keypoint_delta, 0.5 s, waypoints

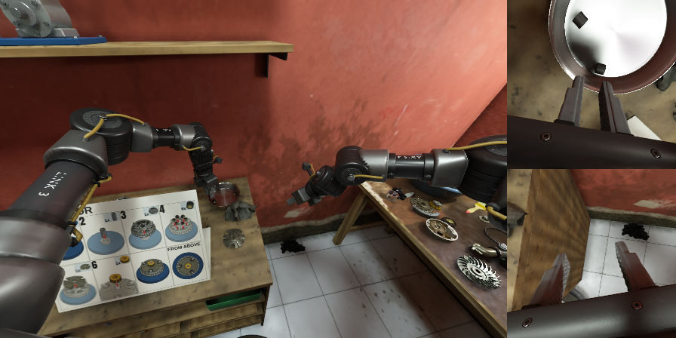R 171 519 453, -26 87 43, 86 0 51, 55. L -193 552 510, 0 100 0, 69 0 -72, 19. Base. Camera 622, 0 63 78, 100 0 0

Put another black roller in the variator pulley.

R499500500 L519502503497500499502500503
